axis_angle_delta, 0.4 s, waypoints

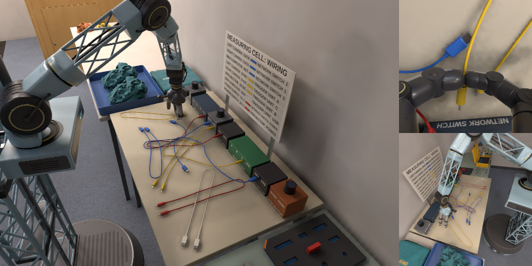R 598 413 34, 0 2 -100, -6 100 2, 0, tips 0 -13 157, 30 100 173, 0 7 159, -30 106 172. Base. Camera 413 -843 909, 19 76 -62, 97 -23 1

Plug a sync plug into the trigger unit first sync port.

position: 0.1 -0.1 1.3; thumb: 0.0 0.5 -0.2; index: 0.0 -0.5 0.2; middle: 0.0 -0.6 -0.3; ring: 0.0 -0.4 0.2
base: 0.0 0.0 0.0
